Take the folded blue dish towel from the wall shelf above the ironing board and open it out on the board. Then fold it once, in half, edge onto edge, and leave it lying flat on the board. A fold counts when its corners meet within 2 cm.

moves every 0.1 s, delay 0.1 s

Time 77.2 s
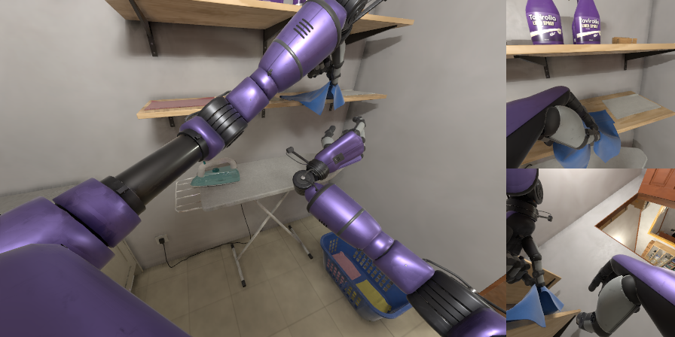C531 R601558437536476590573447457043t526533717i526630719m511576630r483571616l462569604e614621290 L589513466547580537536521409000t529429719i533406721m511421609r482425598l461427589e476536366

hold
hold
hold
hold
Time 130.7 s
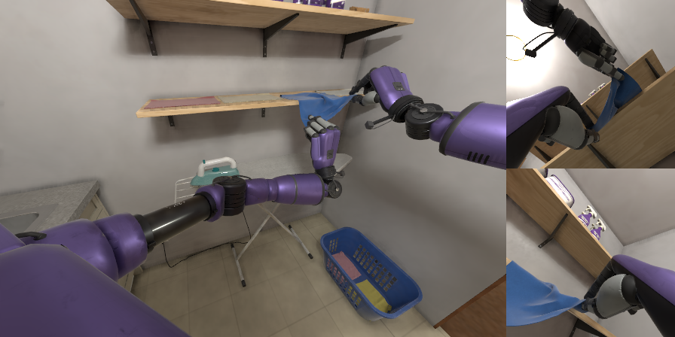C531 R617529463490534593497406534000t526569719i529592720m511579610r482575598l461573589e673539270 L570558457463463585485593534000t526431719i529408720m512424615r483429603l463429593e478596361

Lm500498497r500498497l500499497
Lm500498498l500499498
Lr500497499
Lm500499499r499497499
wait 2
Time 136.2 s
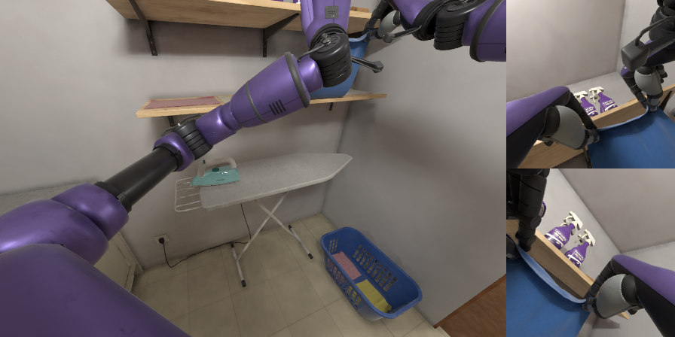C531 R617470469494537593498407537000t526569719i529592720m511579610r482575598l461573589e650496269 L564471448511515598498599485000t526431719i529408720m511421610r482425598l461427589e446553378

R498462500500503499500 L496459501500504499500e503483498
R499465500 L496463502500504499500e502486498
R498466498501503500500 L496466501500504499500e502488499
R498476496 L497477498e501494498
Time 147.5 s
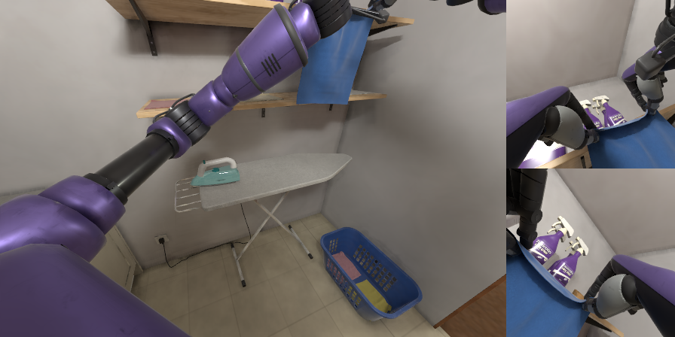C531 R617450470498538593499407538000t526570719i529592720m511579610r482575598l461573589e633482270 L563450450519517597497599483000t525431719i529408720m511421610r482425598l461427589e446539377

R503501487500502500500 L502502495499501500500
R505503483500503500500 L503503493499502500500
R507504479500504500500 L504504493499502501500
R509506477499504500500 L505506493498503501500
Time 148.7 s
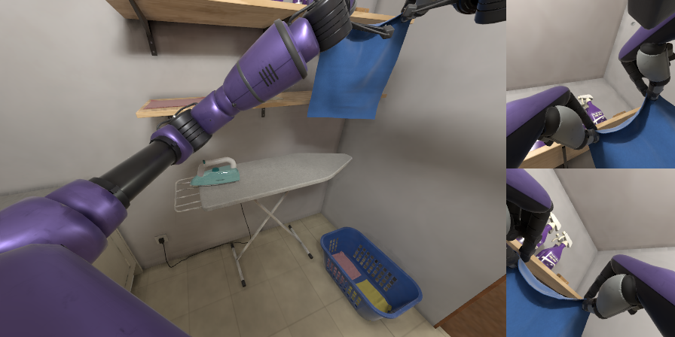C531 R630463436520534592511406533000t525570719i529592720m511579610r482575598l461573589e654473241 L575465445532526591491597476000t525431719i529408720m511421610r482425598l461427589e446546378

R507527467495509501500e504501496 L519525503497507501500
R503527470495509501500 L519526506498507501500
R499530473494509502500e504507505 L519528508498507501500
R497530473494509502500e504510510 L520530508498507501500
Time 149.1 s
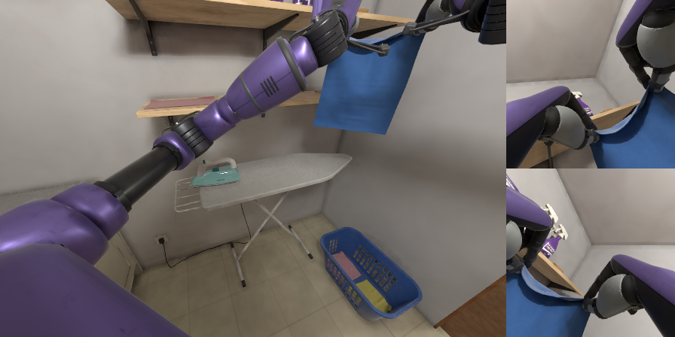C531 R633474422530537588517407533000t525570719i529592720m511579610r482575598l461573589e660473234 L584477447540530587487595473000t525431719i529408720m511421610r482425598l461427589e446552379

R496531476495509502500e497505512 L522529508498507501500
R493530477496509502500e492500514 L521530509498507500500
R489529480495508502500e488499518 L518528510498507500500
R488527484495508502500e486498520 L517526510498507500500
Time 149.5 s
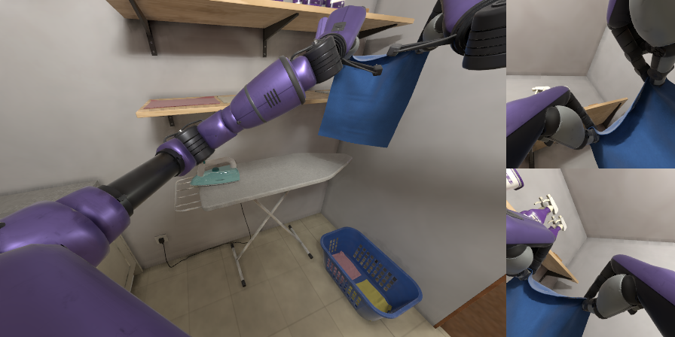C531 R632487410538540583524409533000t525570719i529592720m511579610r482575598l461573589e662475233 L594490451547534581483594471000t525431719i529408720m511421610r482425598l461427589e447558379

R489525487495507502500e485499522 L516524509499506500500
R489521489496506502500e486500522 L514520508499506500500
R491517491497505501500e488502521 L510516506499505500500
R492513493497505501500 L507512504499503500500
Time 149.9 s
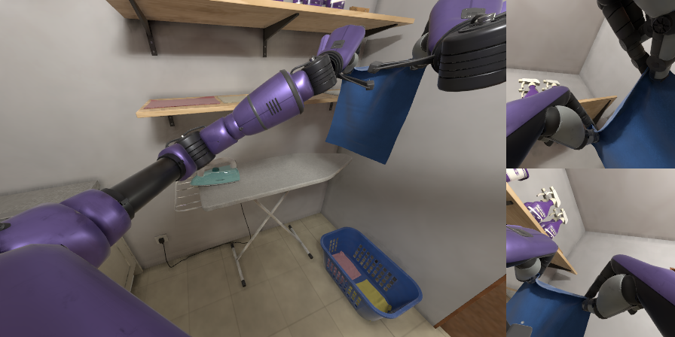C531 R628498405543543579530410533000t525570719i529592720m511579610r482575598l461573589e658473236 L602501456553537576479593470000t525431719i529408720m511421610r482425598l461427589e447563378

R494509495 L505508502500502500500
R496505496 L503504501500502500500
R498502497498501501500 L501501500
hold
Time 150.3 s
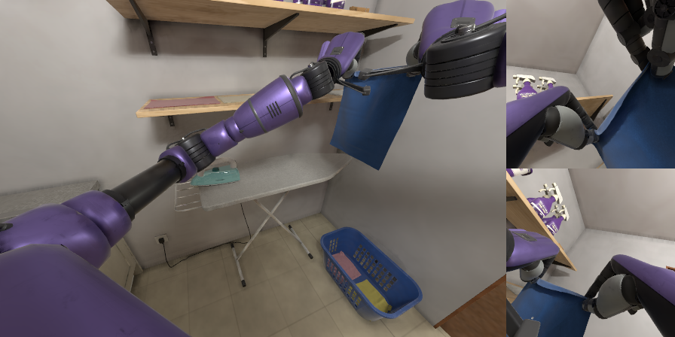C531 R626502403546545576531411534000t525570719i529592720m511579610r482575598l461573589e655473239 L604504457556538574477593470000t525431719i529408720m511421610r482425598l461427589e447565378

hold
L499499499
hold
hold
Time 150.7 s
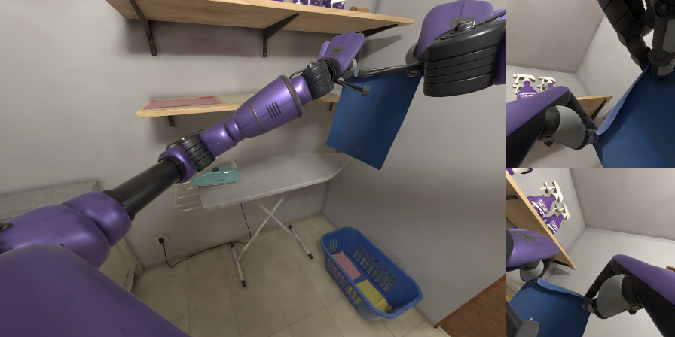C531 R626502403546546576532412534000t525570719i529592720m511579610r482575598l461573589e655472239 L604505457556538574477593470000t525431719i529408720m511421610r482425598l461427589e447565378

hold
L499497498
hold
hold
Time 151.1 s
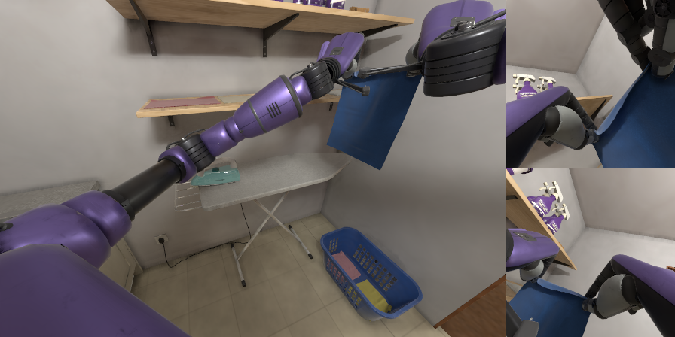C531 R626502403546546576532412535000t525570719i529592720m511579610r482575598l461573589e655472239 L604504457556537574477593470000t525431719i529408720m511421610r482425598l461427589e447565378

R499498498
hold
hold
R498501499e513525519 L500501499e510510497
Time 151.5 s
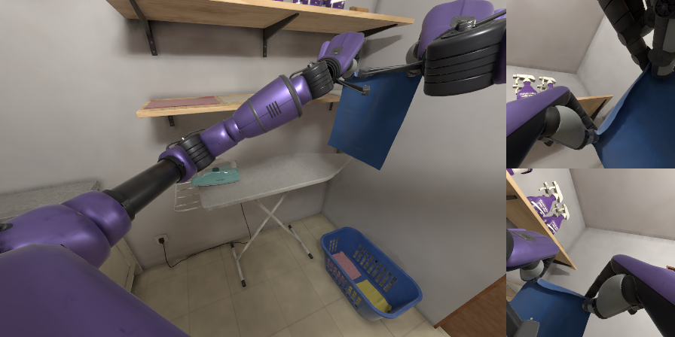C531 R626502403546546576532412535000t525570719i529592720m511579610r482575598l461573589e655472239 L604504457556537574477593470000t525431719i529408720m511421610r482425598l461427589e447565378

R499506499e533558530 L500506499e517526495
R502514500e538576534 L501514500e522540493
R505521502e533581533 L502521502e525548492
R503524501e527581531 L500523501e525552491
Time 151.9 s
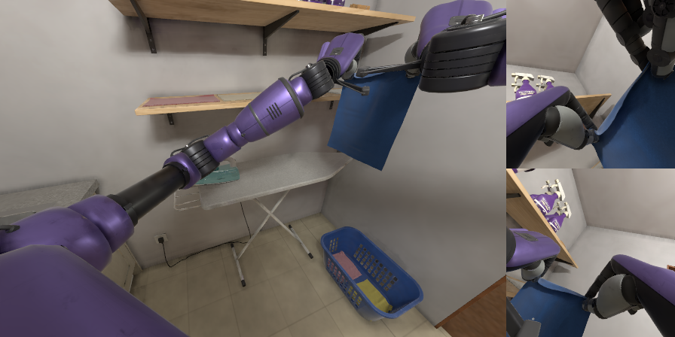C531 R625502402546548574533413536000t525570719i529592720m511579610r482575598l461573589e664485245 L604506456556539573476592469000t525431719i529408720m511421610r482425598l461427589e450570377

R500525499e522579529 L498523500e524552491
R500524499e516572526 L499522499501499499500e521547492
R501522500e511564523 L500521499e519540493
R500519500e508556520 L500518499e517535494
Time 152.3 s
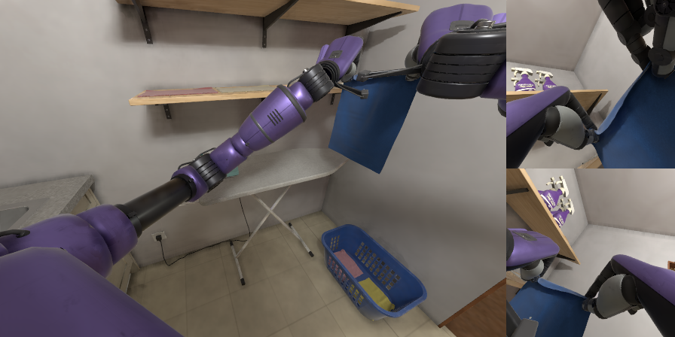C531 R625505401546548575533413536000t525570719i529592720m511579610r482575598l461573589e673505252 L604508455556539573476592469000t525431719i529408720m511421610r482425598l461427589e456581373

R499516499501500499500e505551518 L499516499e515532495
R499518498e505553518 L499517498e515532496
R500521499e504556519 L500521499e515534495
R501521500e503554519 L500521500e514533495
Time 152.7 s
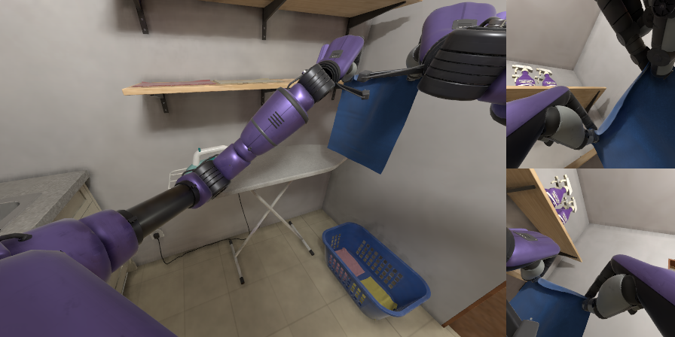C531 R624504399546548575532412536000t525570719i529592720m511579610r482575598l461573589e675517256 L603507453556538574477592470000t525431719i529408720m511421610r482425598l461427589e460586369

R500518500e502550517 L500517500e513530496
R498518499e501551517 L498516498e514530496
R498519498e500553518 L499518498e513531496
R500520499e499554518 L500519500e514532496
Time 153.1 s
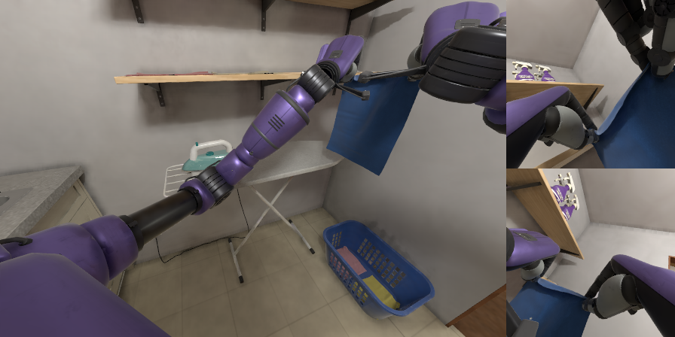C531 R623504396546547575532412536000t525570719i529592720m511579610r482575598l461573589e676528260 L602507450556538574477592470000t525431719i529408720m511421610r482425598l461427589e463590366

R500520500e498557519 L500520500e515533496
R499520499e497560521 L499520498e515534495
R498519498e495561521 L498518498e515533494
R498518498e493561521 L499516498e516532494
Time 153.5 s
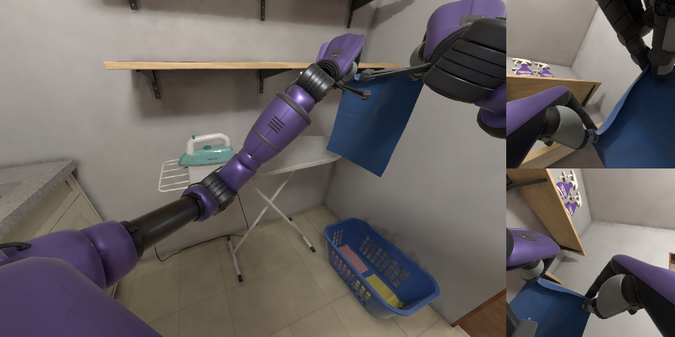C531 R622504393546548575532413536000t525570719i529592720m511579610r482575598l461573589e674539263 L600507447556538574477592470000t525431719i529408720m511421610r482425598l461427589e467594362

R499515498e491561522 L499514498e517530494
R499511498e488559522 L499511498e517527495
R498505498502501499500e485553521 L499504497e516519493
R498499497e486540515 L498497497e513510492
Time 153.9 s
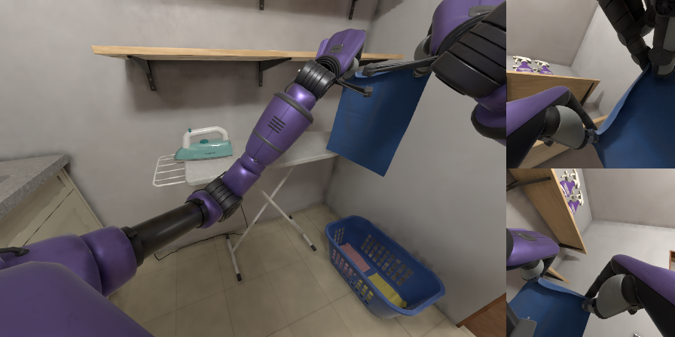C531 R620501390545548575532413537000t525570719i529592720m511579610r482575598l461573589e669553269 L599504444556538574477592470000t525431719i529408720m511421610r482425598l461427589e472597357

Re492522507
hold
hold
hold
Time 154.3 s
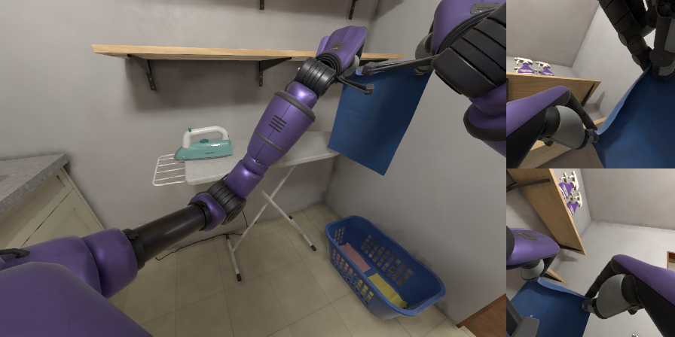C531 R620500389546547576532412535000t525570719i529592720m511579610r482575598l461573589e665561273 L599503444556538574477593470000t525431719i529408720m511421610r482425598l461427589e475599356

hold
hold
hold
hold
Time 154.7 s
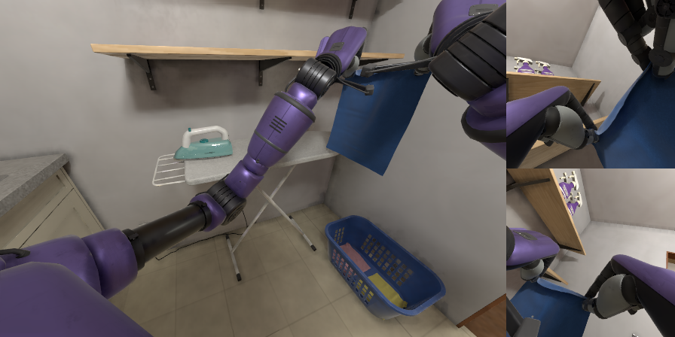C531 R620500390546546576531412535000t525570719i529592720m511579610r482575598l461573589e665561273 L599503444556538574477593470000t525431719i529408720m511421610r482425598l461427589e475599355

hold
hold
hold
hold
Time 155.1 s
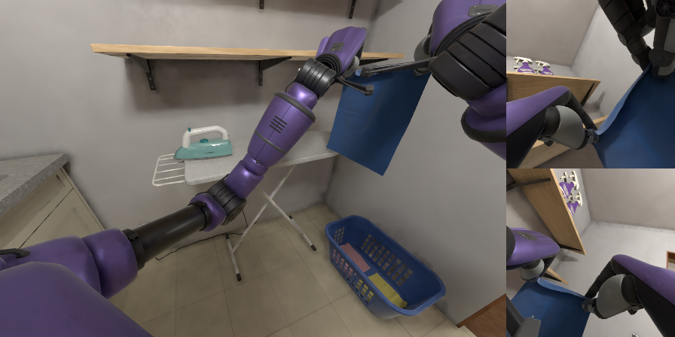C531 R620500390546546576532412535000t525570719i529592720m511579610r482575598l461573589e665561273 L599503444556538574477593470000t525431719i529408720m511421610r482425598l461427589e475599355

hold
hold
hold
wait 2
Le495499503
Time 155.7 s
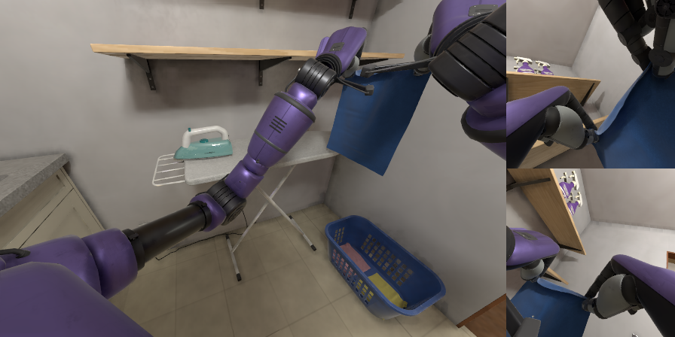C531 R620500390546546576532412535000t525570719i529592720m511579610r482575598l461573589e665561273 L599503444556538574477593470000t525431719i529408720m511421610r482425598l461427589e475599355

L500498498e484493512
Le476486518
L499499500500500500500e472482520
Le471480519
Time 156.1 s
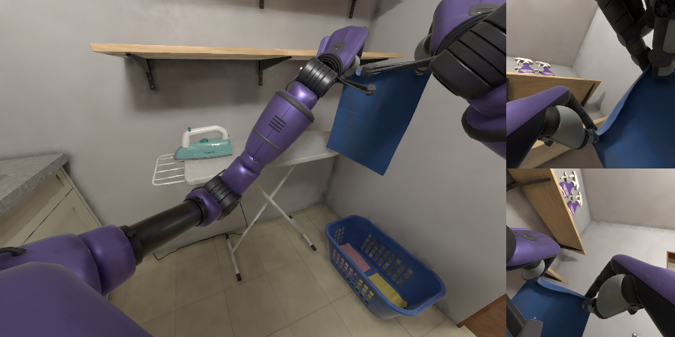C531 R620500390546546576532412535000t525570719i529592720m511579610r482575598l461573589e665561273 L599503443555537575478593470000t525431719i529408720m511421610r482425598l461427589e470596359

Le472478518
L499499499e472476517
Le473474516
Le474471515
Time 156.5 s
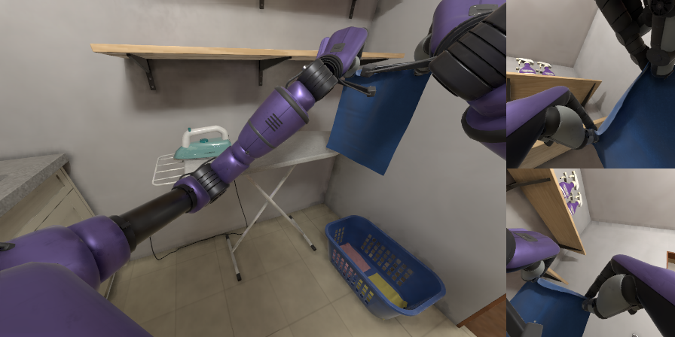C531 R620500390546546576532412535000t525570719i529592720m511579610r482575598l461573589e665561273 L599503444555536575479593470000t525431719i529408720m511421610r482425598l461427589e458587367

Le476471513
Le478471511
Le480471509
Le481469508
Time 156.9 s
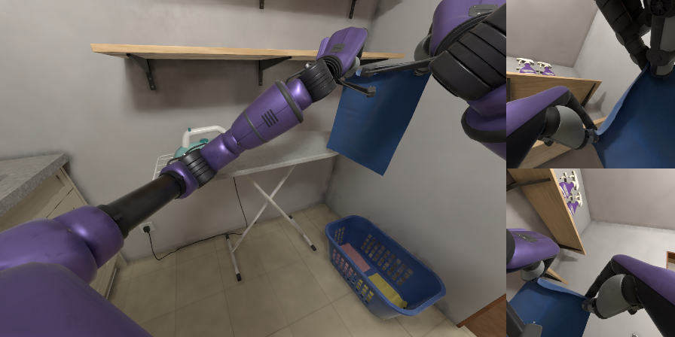C531 R620500390546546576531412535000t525570719i529592720m511579610r482575598l461573589e665561273 L599503444555536575479593471000t525431719i529408720m511421610r482425598l461427589e448575372

Le482467507
Le484468505
Le486469503
Le487468502
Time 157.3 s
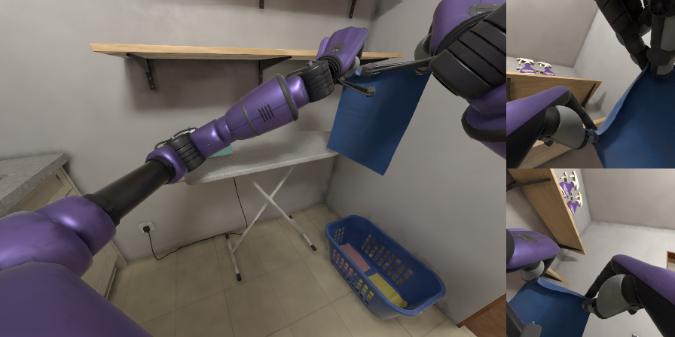C531 R620500390546546576532412535000t525570719i529592720m511579610r482575598l461573589e665561273 L599503444555536575479593471000t525431719i529408720m511421610r482425598l461427589e440561375

Le489468501
Le491468499
Le493472498
hold
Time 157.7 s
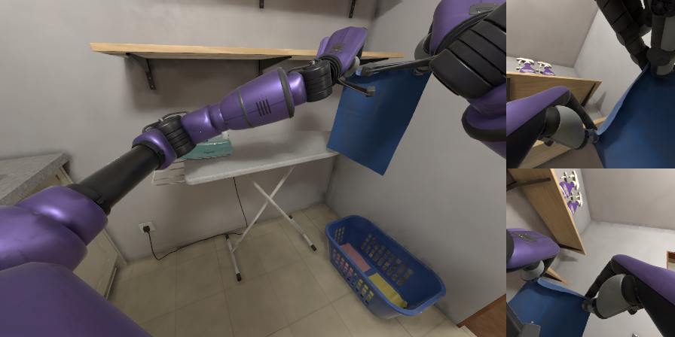C531 R620500390546546575532412535000t525570719i529592720m511579610r482575598l461573589e665561273 L599503444556536575479593471000t525431719i529408720m511421610r482425598l461427589e433547375

hold
hold
hold
R499497497
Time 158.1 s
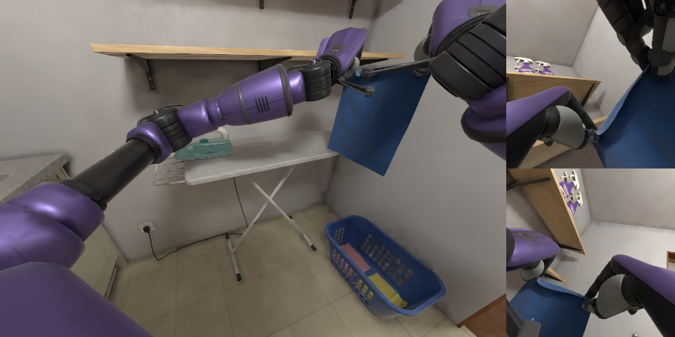C531 R620501390546546575532412535000t525570719i529592720m511579610r482575598l461573589e665561273 L599503444556537574478593470000t525431719i529408720m511421610r482425598l461427589e432543375

hold
hold
hold
hold
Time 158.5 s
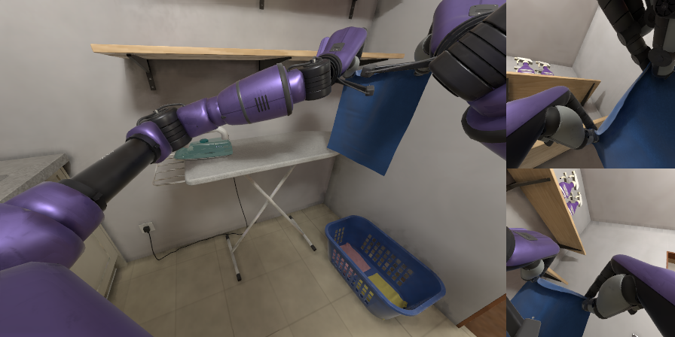C531 R620500390546546576532412535000t525570719i529592720m511579610r482575598l461573589e665561273 L599503444556538574477593470000t525431719i529408720m511421610r482425598l461427589e432542375

hold
hold
L499499499
hold
